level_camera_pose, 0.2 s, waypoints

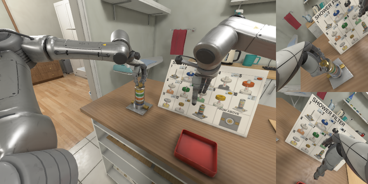R 252 236 408, 0 100 0, 58 0 81, 104, tips 9 -10 133, 25 112 135, 7 113 135, -11 113 131. L 9 234 545, 0 100 -1, -64 -1 -77, 23, tips 15 -30 134, 27 -70 135, 7 -70 135, -11 -47 60. Head 35 28. Camera 1281, 0 47 88, 100 0 0
R563559352500600500558500581104t500500500i500500500m500500500r500500500 L502558386500600499436499423023t500500500i500500500m500500500r500500500 E500500

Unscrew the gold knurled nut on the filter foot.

L502558386500600500478500402008t502475491i497514495m500512495
